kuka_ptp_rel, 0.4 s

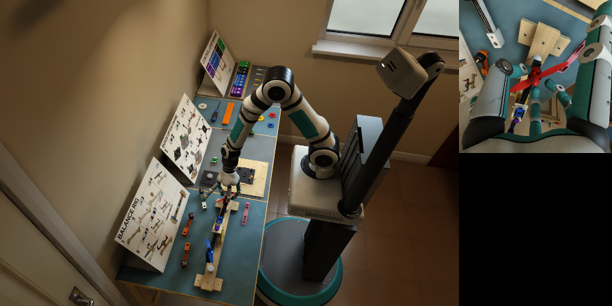R joints 0 31 131 51 26 167, 438 83 116, 1 34 -94, -82 54 19, 36, tips 0 -26 146, 110 -36 132, 15 21 146, -15 21 146, -112 -37 129. Torso joints 780. Base. Camera 279 887 1378, 12 -64 -76, -98 -19 1

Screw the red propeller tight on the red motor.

PTP_REL {A1 0.50, A2 -1.42, A3 0.26, A4 -2.07, A5 0.87, A6 1.78}
GRIP(36.3)
SET_index({index_x -1.1, index_y 0.8, index_z 1.2})
SET_little({little_x -0.9, little_y 0.1, little_z 0.2})
